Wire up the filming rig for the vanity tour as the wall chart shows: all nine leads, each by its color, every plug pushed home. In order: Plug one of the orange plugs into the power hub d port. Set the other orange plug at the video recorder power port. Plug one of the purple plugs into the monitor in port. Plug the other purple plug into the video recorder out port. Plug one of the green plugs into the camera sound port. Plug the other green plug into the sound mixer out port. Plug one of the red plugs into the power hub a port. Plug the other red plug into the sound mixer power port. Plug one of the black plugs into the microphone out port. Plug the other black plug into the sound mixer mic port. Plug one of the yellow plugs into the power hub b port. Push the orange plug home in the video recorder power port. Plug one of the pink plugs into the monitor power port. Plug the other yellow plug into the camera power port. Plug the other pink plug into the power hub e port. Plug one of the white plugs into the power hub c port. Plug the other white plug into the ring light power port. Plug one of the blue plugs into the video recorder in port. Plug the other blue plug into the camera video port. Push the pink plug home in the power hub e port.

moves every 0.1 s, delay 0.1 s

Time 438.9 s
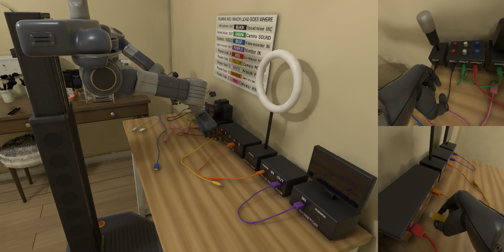C525 R533631501535592516537502407005t515533624i515561625m507545563r489544556l478542551e502558447 L485617575518595474446488417009t517471607i518436608m506456574r490460566l479461559e397526591

R508499502
R506499501
R503499500
hold
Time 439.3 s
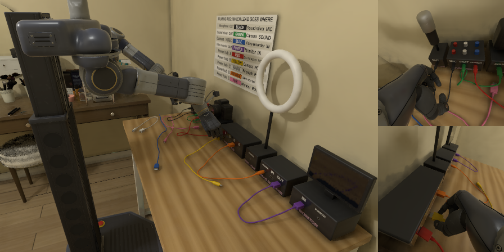C525 R536631502535592516537502407005t515533624i515561625m507545563r489544556l478542551e502558449 L485617575518595474446488417009t517471607i518436608m506456574r490460566l479461559e397526591

hold
R501500499
R502500500
hold
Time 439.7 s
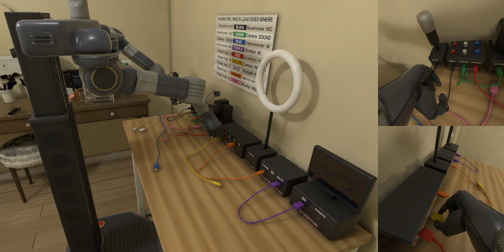C525 R537631503535592516537502407005t515533624i515561625m507545563r489544556l478542551e501558449 L485617575518595474446488417009t517471607i518436608m506456574r490460566l479461559e397526591

R501499500
R502499500
R502499500
hold
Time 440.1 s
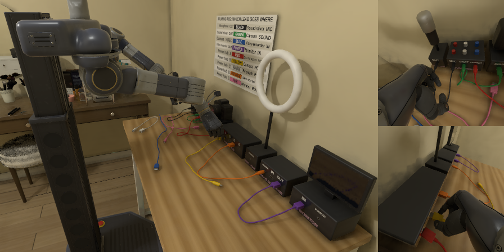C525 R538631503535592516537502407005t515533624i515561625m507545563r489544556l478542551e501558449 L485617575518595474446488417009t517471607i518436608m506456574r490460566l479461559e397526591

R501500499t502517494i503483494
R501500499t502520492i503480492
Rt503523491i504477491
Rt504526490i505474489
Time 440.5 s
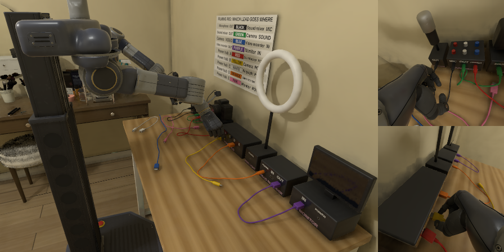C525 R538631503535592516537502407004t514534624i515561625m507545563r489544556l478542551e501558450 L485617575518595474446488417009t517471607i518436608m506456574r490460566l479461559e397526591

Rt504528488i505472487
Rt505529487i506470486
R502500500
R503499501
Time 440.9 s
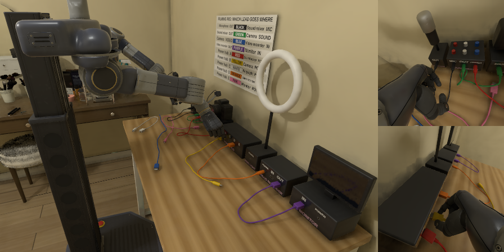C525 R538631503535592516537502407004t514534624i516561625m507545563r489544556l478542551e501558450 L485617575518595474446488417009t517471607i518436608m506456574r490460566l479461559e397526591

R503499500
R504500500
R504500501
R504500501
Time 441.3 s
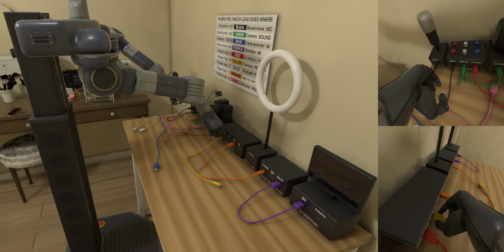C525 R539631503535592516537502407003t512535624i515561625m507545563r489544556l478542551e501558450 L484617575518595474446488417009t517471607i518436608m506456574r490460566l479461559e397526591

R504500501
hold
hold
R503500502501502499500t509528488i506470486
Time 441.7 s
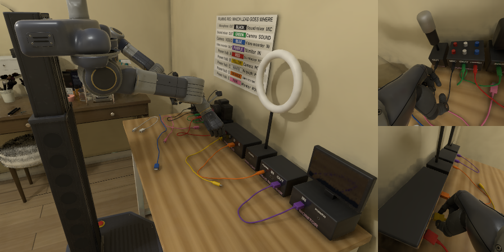C525 R539631503535593516537502407003t511535623i515561626m507545563r489544556l478542551e501558450 L484617575518595474446488417009t517471607i518436608m506456574r490460566l479461559e397526591

R504499502501503499500
R505499503501503500500
R506500503500504500500
R506500503500503499500
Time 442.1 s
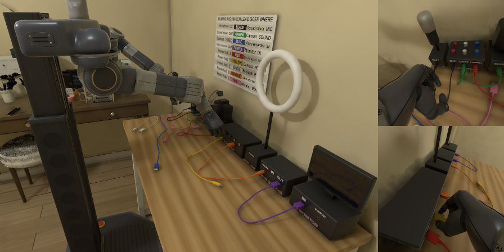C525 R540631504535593514531502405003t511535623i515561626m507545563r489544556l478542551e499558453 L484617575518595474446488417009t517471607i518436608m506456574r490460566l479461559e397526591

R505500502501502499500
R505500502t511528487
hold
hold
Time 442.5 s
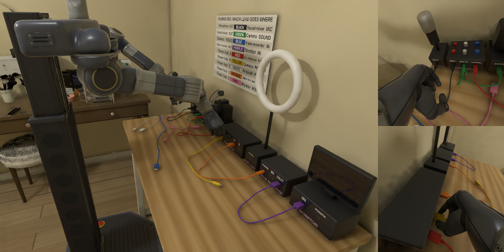C525 R540631504536592513529502404003t512535623i515562626m507545563r489544556l478542551e498558454 L484617575519595474446488417009t517471607i518436608m506456574r490460566l479461559e397526591

hold
R506500501
R507500501
hold
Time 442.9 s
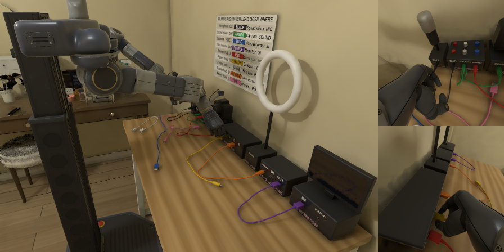C525 R540630504536593513529502404003t513535623i515562626m507545563r489544556l478542551e498558454 L484617575519595474446488417009t517471607i518436608m506456574r490460566l479461559e397526591

hold
R505500500501498499500
R502500498501497499500
R500500497500496499500
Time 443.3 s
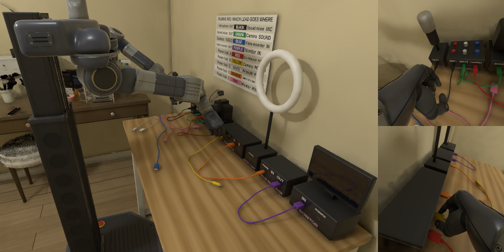C525 R540630504535592514531503405004t514534623i515561625m507545563r489544556l478542551e499558453 L484617575518595474446488417009t517471607i518436608m506456574r490460566l479461559e397526591

R498500497500496499500
R497500497500496500500
R497500497
R497499497500499500500
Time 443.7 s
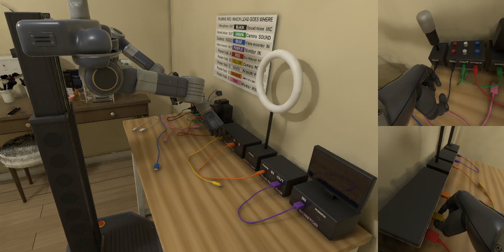C525 R539631504535592516537502407004t517534624i515561625m507545563r489544556l478542551e501558451 L485617575518595474446488417009t517471607i518436608m506456574r490460566l479461559e397526591

R497499497
hold
hold
R499500498t502515495i502485495
Rt499500500i500500501
